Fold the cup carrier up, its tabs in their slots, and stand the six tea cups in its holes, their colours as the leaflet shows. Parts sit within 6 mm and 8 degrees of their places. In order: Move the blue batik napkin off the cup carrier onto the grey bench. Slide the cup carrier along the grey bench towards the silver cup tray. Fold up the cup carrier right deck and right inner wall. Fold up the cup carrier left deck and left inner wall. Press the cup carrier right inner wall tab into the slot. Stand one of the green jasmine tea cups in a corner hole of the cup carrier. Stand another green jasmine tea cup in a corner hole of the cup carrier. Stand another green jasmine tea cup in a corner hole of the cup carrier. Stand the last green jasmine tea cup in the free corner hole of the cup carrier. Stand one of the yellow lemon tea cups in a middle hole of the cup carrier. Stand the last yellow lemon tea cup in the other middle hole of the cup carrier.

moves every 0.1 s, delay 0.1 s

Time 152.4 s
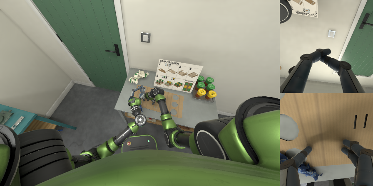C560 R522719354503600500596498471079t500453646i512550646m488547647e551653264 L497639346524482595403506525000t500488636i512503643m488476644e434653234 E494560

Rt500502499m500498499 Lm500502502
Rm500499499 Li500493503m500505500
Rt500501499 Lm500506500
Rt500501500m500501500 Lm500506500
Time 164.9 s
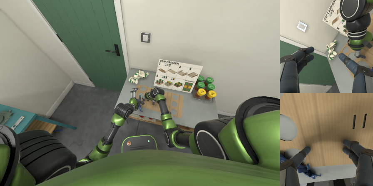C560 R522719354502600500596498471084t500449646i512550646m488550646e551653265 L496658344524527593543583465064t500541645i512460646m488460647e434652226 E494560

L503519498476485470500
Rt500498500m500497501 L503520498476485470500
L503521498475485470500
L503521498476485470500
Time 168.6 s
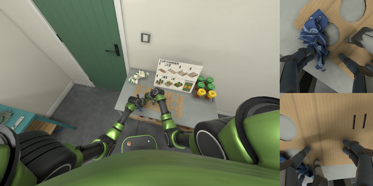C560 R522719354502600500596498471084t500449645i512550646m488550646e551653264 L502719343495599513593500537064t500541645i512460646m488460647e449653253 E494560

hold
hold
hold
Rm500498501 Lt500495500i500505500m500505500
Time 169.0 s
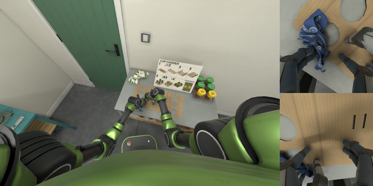C560 R522719354502600500596498471084t500449645i512550646m488550646e551653264 L502719343495599513593500537064t500541645i512460646m488460647e449653253 E494560

hold
Lt500495500i500505500m500505500
Lt500495500i500505500m500505500
Lt500495500i500505500m500505500
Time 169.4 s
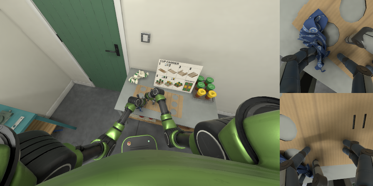C560 R522719354502600500596498471084t500449645i512550646m488550646e551653264 L502719343495599513593500537053t500536645i512466647m488465647e449653253 E494560

Lt500495500i500505500m500505500
Lt500495500i500505500m500505500
Lt500495500i500505500m500505500
Lt500495500i500505500m500505500
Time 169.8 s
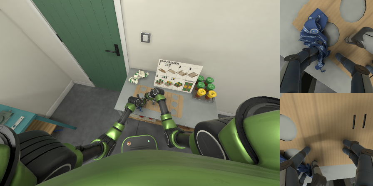C560 R522719354502600500596498471084t500449645i512550646m488550646e551653264 L502719343495599513593500537044t500531645i512471647m488470647e449653253 E494560

Lt500495500i500505500m500505500
Lt500495500i500505500m500505500
Lt500495500i500505500m500505500
Lt500495500i500505500m500505500
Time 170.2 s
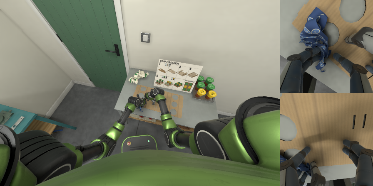C560 R522719354502600500596498471084t500449645i512550646m488550646e551653264 L502719343495599513593500537031t500525645i512477647m488477647e449653253 E494560

Lt500495500i500505500m500505500
Lt500495500i500505500m500505500
Rm500498501 Lt500495500i500505500m500505500
Lt500495500i500505500m500505500
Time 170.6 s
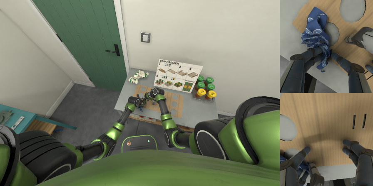C560 R522719354502600500596498471084t500449645i512550646m488550646e551653264 L502719343495599513593500537021t500520645i512483647m488482647e449653253 E494560

Lt500495500i500505500m500505500
Lt500495500i500505500m500505500
Lt500495500i500505500m500505500
Lt500495500i500505500m500505500
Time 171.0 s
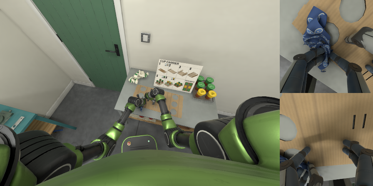C560 R522719354503600500596498471084t500449645i512550646m488550647e551653265 L502718343495599513593500537010t500515646i512488647m488488647e449653253 E494560

Rt500498501 Lt500495500i500505500m500505500
Lt500495500i500505500m500506500
Lt500495500i500505500m500506500
R500506498 Lt500494500i500506500m500506500
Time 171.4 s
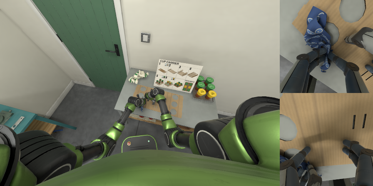C560 R522719354502600500596498471084t500449646i512550646m488550647e551653265 L502718343495599513593500537001t500511646i512493647m488493647e449653253 E494560

Lt500494499i500506499m500506499
Rt500498500 Lt500495498i500504498m500505498
Lt500486494i500511495m500512495
Lt500479489i500517491m500517491
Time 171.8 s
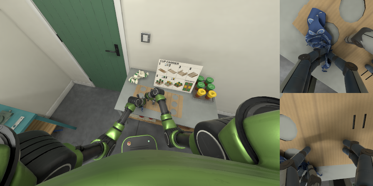C560 R522719354502600501596498471084t500449646i512550646m488550647e551653265 L502718343495599513593500537000t500511647i512493648m488494648e449653253 E494560

Lt500475487i500520490m500520490
hold
Rt500497499
hold
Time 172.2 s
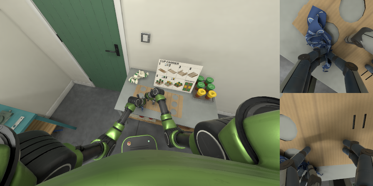C560 R522719354502600500596498471084t500449646i512550646m488550647e551653265 L502718343495599513593500537000t500510647i512493648m488494648e449653253 E494560

hold
hold
hold
L498491500
L497480500
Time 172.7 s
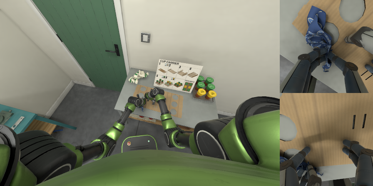C560 R522719354503600500596497471084t500449645i512550646m488550647e551653265 L502718343495599513593500537000t500510647i512493648m488494648e449653253 E494560

L497469501
L497466500t500481491i500516493m500516493
L497465500t500486494i500511495m500511495
L497465501
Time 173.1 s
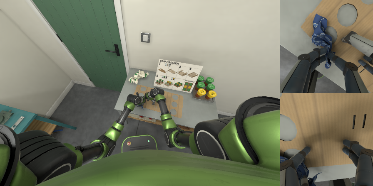C560 R522719354503600500596497471084t500449645i512550646m488550647e551653265 L501709343495599513593500537000t500511647i512493648m488494648e448653252 E494560

L496465502
Rt500497501 L495466503
L493466503
L492466504
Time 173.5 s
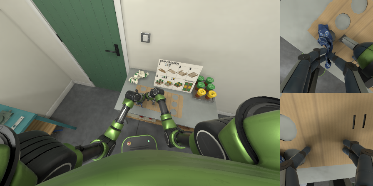C560 R522719354503600500596498471084t500449645i512550646m488550647e551653265 L499697344495599513593500537000t500511647i512493648m488494648e448653252 E494560

L491467504
L491467504
L491468503
Rt500497500 L493470503
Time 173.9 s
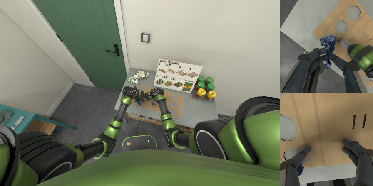C560 R522719354502600500596498471084t500449646i512550646m488550647e551653264 L496685345495599513593500537000t500511647i512493648m488494648e449652255 E494560

L495479502
hold
hold
Rm500497500
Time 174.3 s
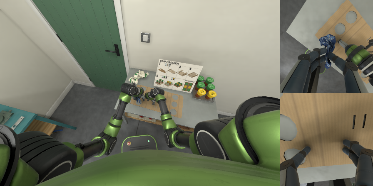C560 R522719354502600500596498471084t500449646i512550646m488550647e551653264 L495678346495599513593500537000t500511647i512493648m488494648e450652257 E494560

Rt500497499
L500500500
hold
hold
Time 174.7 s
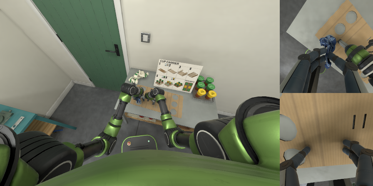C560 R522719354502600500596498471084t500449645i512550646m488550646e551653264 L495678346495599513593500537000t500511647i512493648m488494648e450652257 E494560

hold
hold
hold
Rt500498501
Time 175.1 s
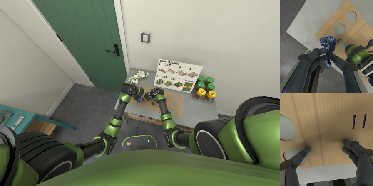C560 R522719354503600500596498471084t500449645i512550646m488550646e551653264 L495678346495599513593500537000t500511647i512493648m488494648e450652257 E494560

Ri500499501m500498501
hold
hold
Rt500497500
hold
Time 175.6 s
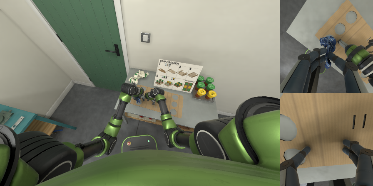C560 R522719354502600500596498471084t500449646i512550647m488550647e551653264 L495678346495599513593500537000t500511647i512493648m488494648e450652257 E494560

hold
hold
Ri500499500
hold
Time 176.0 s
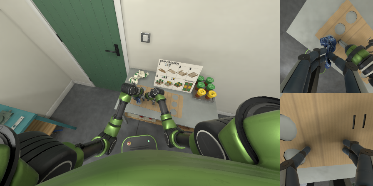C560 R522719354502600500596498471084t500449646i512550647m488550647e551653264 L495678346495599513593500537000t500511647i512493648m488494648e450652257 E494560

hold
hold
hold
hold
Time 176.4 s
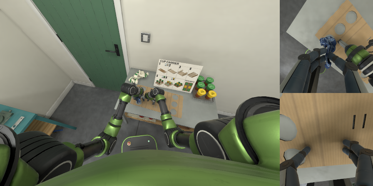C560 R522719354502600500596498471084t500449646i512550647m488550647e551653264 L495678346495599513593500537000t500511647i512493648m488494648e450652257 E494560

hold
hold
hold
hold
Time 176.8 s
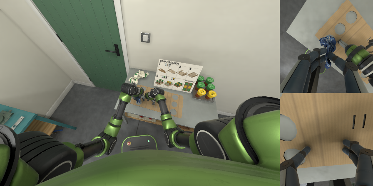C560 R522719354502600500596498471084t500449646i512550647m488550647e551653264 L495678346495599513593500537000t500511647i512493648m488494648e450652257 E494560

Rm500498501
hold
Ri500499499
hold
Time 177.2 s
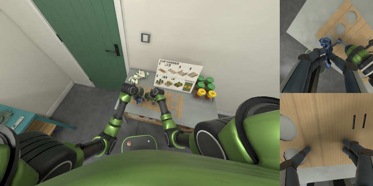C560 R522719354502600500596498471084t500449646i512550647m488550647e551653264 L495678346495599513593500537000t500511647i512493648m488494648e450652257 E494560

hold
Ri500501501
Ri500501501
hold
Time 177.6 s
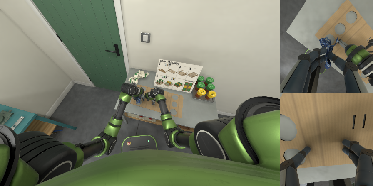C560 R522719354502600500596498471084t500449646i512550646m488550647e551653264 L495678346495599513593500537000t500511647i512493648m488494648e450652257 E494560

hold
hold
hold
hold
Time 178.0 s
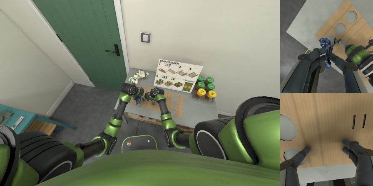C560 R522719354503600500596498471084t500449646i512550647m488550647e551653264 L495678346495599513593500537000t500511647i512493648m488494648e450652257 E494560

hold
hold
hold
hold
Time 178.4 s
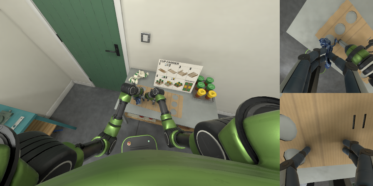C560 R522719354503600500596498471084t500449646i512550647m488550647e551653264 L495678346495599513593500537000t500511647i512493648m488494648e450652257 E494560

Ri500500499
Rm500498500
hold
Rt500497499
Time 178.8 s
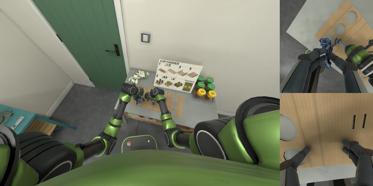C560 R522719354502600500596498471084t500449646i512550646m488550647e551653264 L495678346495599513593500537000t500511647i512493648m488494648e450652257 E494560

Ri500500501
hold
Rm500498501
hold
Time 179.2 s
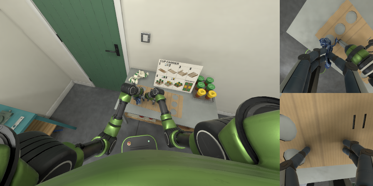C560 R522719354503600500596497471084t500449645i512550646m488550646e551653264 L495678346495599513593500537000t500511647i512493648m488494648e450652257 E494560

hold
Rt500498501m500498501
hold
hold
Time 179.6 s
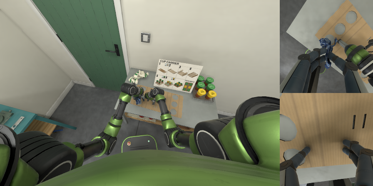C560 R522719354503600500596498471084t500449645i512550647m488550647e551653265 L495678346495599513593500537000t500511647i512493648m488494648e450652257 E494560

hold
hold
hold
hold
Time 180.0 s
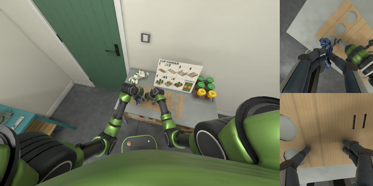C560 R522719354502600500596498471084t500449645i512550647m488550647e551653264 L495678346495599513593500537000t500511647i512493648m488494648e450652257 E494560

hold
hold
Ri500499500
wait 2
Rt500497501
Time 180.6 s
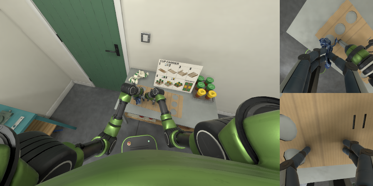C560 R522719354502600500596498471084t500449645i512550647m488550647e551653264 L495678346495599513593500537000t500511647i512493648m488494648e450652257 E494560

hold
Rt500497500
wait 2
Ri500501500
hold
